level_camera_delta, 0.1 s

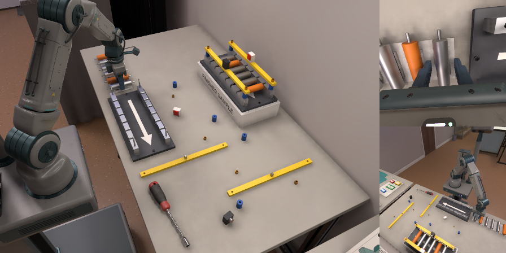R -295 818 1046, 0 100 -1, 41 -1 -91, 42. Base. Camera 843, 0 72 69, 100 -1 0

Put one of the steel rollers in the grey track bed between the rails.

R501503500500500500500 B500500500
